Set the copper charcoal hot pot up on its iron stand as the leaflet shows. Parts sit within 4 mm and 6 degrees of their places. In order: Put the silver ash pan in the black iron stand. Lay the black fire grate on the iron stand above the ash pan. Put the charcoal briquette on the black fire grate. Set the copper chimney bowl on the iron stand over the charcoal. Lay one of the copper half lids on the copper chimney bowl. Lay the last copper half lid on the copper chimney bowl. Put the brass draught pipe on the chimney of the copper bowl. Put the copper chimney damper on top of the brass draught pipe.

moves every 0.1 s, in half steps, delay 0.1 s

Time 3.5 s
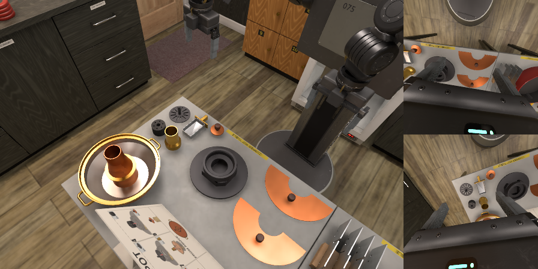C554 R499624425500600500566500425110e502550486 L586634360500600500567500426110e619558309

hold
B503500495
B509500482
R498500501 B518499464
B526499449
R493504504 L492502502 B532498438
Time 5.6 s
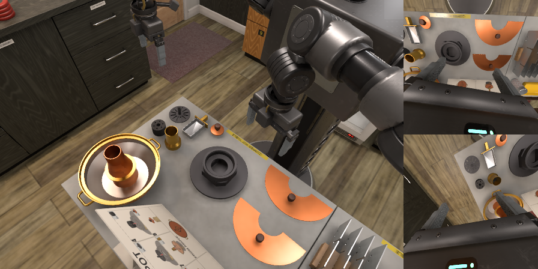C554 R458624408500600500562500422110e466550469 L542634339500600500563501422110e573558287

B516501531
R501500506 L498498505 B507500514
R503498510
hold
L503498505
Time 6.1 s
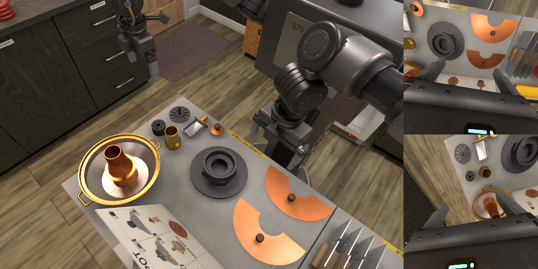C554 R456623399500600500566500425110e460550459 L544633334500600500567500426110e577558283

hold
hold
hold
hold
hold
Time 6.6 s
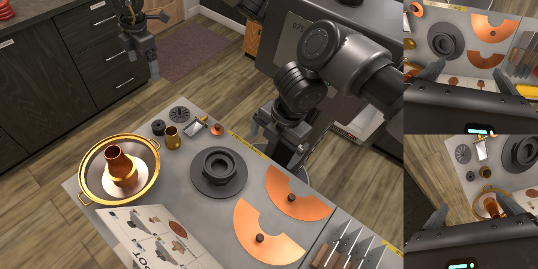C554 R456624399500600500566500425110e460550460 L544634334500600500567500426110e577558283

hold
hold
hold
hold
R501500502e497496499 L501500502e497498499
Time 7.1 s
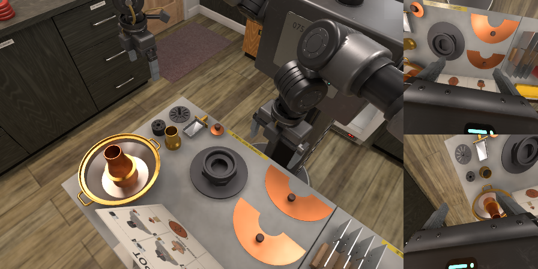C554 R456624399500600500566500425110e460550460 L544634334500600500567500426110e577558283

Re496494500 Le495498498
R500502500e493490499 L500502500e492496497
Re493490499 Le492494497
Re490486498 Le491492495
Re490484498 Le489492496
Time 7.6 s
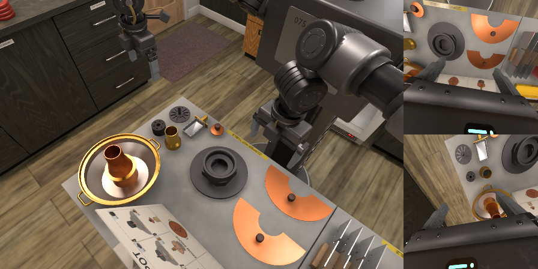C554 R456624399500600500566500425110e459548459 L543634334500600500567500426110e575557282

Re488482499 Le487492495
Re488482497 Le487492495
Re488480497 Le487490495
Re489478496 Le487490495
Re489478496 Le488490497
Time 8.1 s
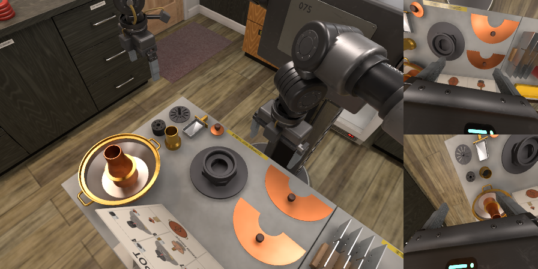C554 R456624399500600500566500425110e456543459 L543634334500600500567500426110e572555281

Re488480495 Le488492497
Re488480495 Le489492496
Re488478495 Le490492498
Re490478494 Le490492498
Re490478494 Le490490498
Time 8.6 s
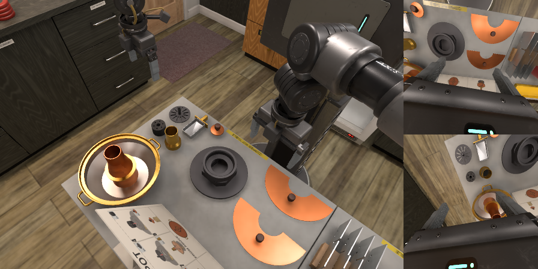C554 R456624399500600500566500425110e453538457 L543634334500600500567500426110e569553281

Re490478494 Le493492499
Re492480493 Le493492499
Re493482495 Le496494500
R500498500e493486495 L500498500e496494500
Re496488495 Le497494499
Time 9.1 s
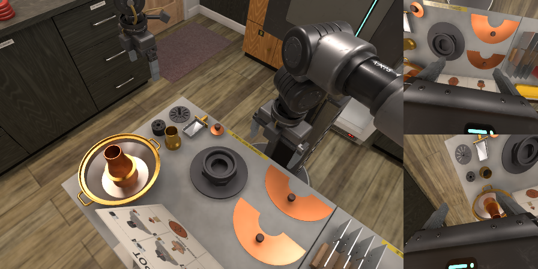C554 R456624399500600500566500425110e451533456 L543634334500600500567500426110e568551281

Re496490497 Le498496501
hold
Re499496498 Le500496500
hold
hold
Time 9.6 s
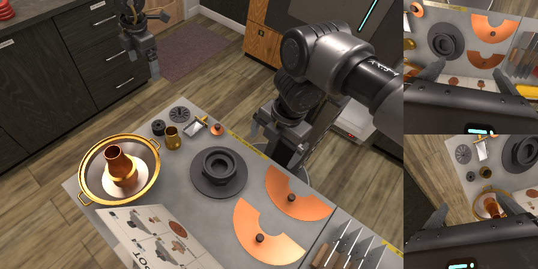C554 R456624399500600500566500425110e451532455 L543634334500600500567500426110e567550281

hold
hold
R505496502500486500460 L501496497500486500500e502484499
R511496504500468500460 L501496493500470500500e505466497
R521508506500448500460 L501504484500450500500e508452498
R529526508500436500460 L501516479500436500500e507454501
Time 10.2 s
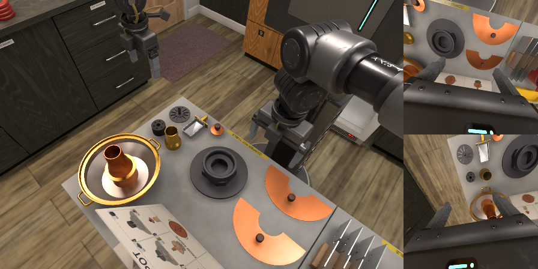C554 R458624400500600500579500438081e451531455 L544634332500600500578500438110e568545281

R534538510500428500463 L500528473500428500500e509480496
R537546511500424500500 L500538469500426500500e514512487
R538548510500424500500 L502542468500424500500
R538548510500424500500 L500544469500424500500
R538546510500424500500 L501540470501424502500
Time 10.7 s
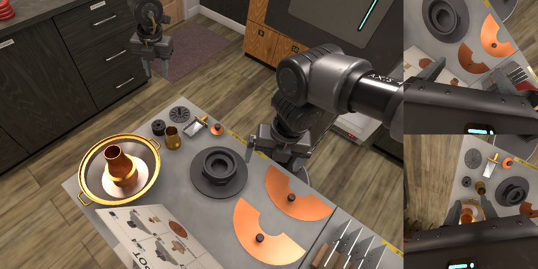C554 R466634402500600500600500494044e449537453 L544642325500600500600500494110e571547278

R537546511500424500500 L499538471500426500500
R535544512500424500500 L500534473500426500500
R534544510500424500500e496526482 L498534472500426500500
R531542509500424500500e496538487 L498534474500426500500
R533540508500424500500e495548494 L500534473498426501500
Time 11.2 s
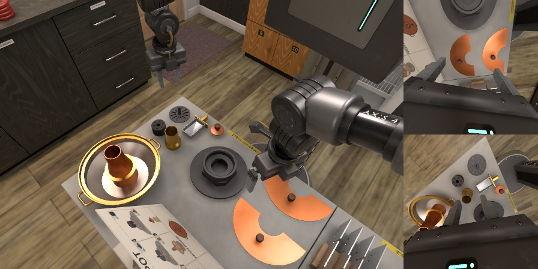C554 R474645405500600500584500554044e448545449 L543651319500600500585500553110e576556274

R532540511500424500500e496550495 L500534473498424501500
R530540512500424500500e497540490 L500534473500426500500
R531542514500424500500e498532487 L498536474501426502500
R533544513500424500500 L499538471500426500500
R534544510500424500500 L500538473498424501500
